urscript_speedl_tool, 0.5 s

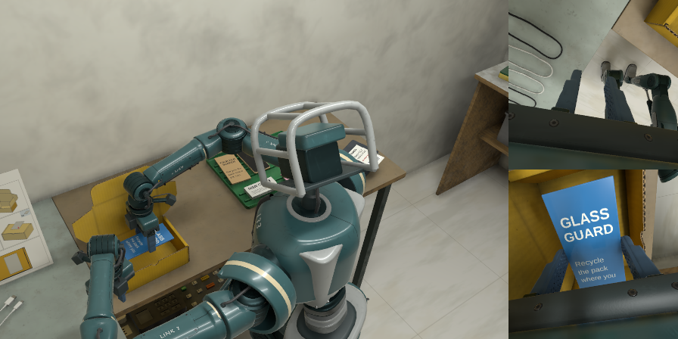R -256 1172 1007, 0 100 0, 58 -1 -81, 71. L -292 1141 769, 0 100 0, 60 0 80, 32. Base. Camera 1274, 3 66 75, 100 -5 0

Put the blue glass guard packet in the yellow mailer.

speedl(in_tool([-0.011, 0.001, 0.087, 0.00, 0.00, 0.00]), a=5) # right
rq_move(113) # right
speedl(in_tool([0.000, 0.000, 0.000, 0.00, 0.00, 0.00]), a=5) # left
rq_move(181) # left
set_base([0.000, 0.000, 0.000])
